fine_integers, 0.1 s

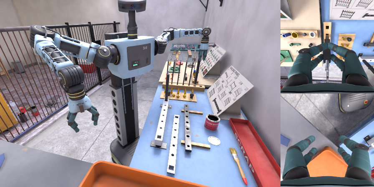R 271 -457 231, 0 0 -100, 18 98 0, 59, tips 19 -38 131, 19 37 131, -19 37 131, -19 -37 131. L 230 616 306, 0 0 -100, 56 -83 0, 0, tips 19 7 128, 19 -4 127, -19 -15 130, -19 15 130. Base. Camera 784 -570 618, -67 57 -47, 66 75 -3
27124,-45723,23055,-2859,-31279,-53,5901,1857,-3776,13140,1857,3744,13128,-1857,3744,13128,-1857,-3745,13128,22951,61618,30607,-30020,-9184,-42,0,1857,669,12757,1857,-387,12683,-1857,-1511,13028,-1857,1479,13032,0,0,0

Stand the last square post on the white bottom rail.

27125,-45715,23057,-2859,-31279,-55,5922,1857,-3797,13141,1857,3780,13129,-1857,3780,13129,-1857,-3781,13130,22969,61575,30894,-30026,-9180,13,0,1857,-284,12250,1857,1070,11774,-1857,1045,11724,-1857,-1071,11730,-16,9,-1
